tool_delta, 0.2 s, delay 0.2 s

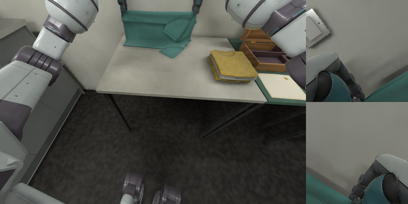R 253 209 786, 4 93 35, 8 -35 93, 0, tips 21 49 153, 32 64 155, 7 55 151. L -178 209 827, 3 94 35, -8 35 -93, 0, tips 20 -46 153, 30 -63 155, 6 -61 153. Base. Head 17 57. Camera 412, 0 84 55, 100 0 0

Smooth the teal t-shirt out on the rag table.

R501464501498500500501t504532485i496477489m500496498 L500535501503500500500t504468487i498524489m501508496 B500500500
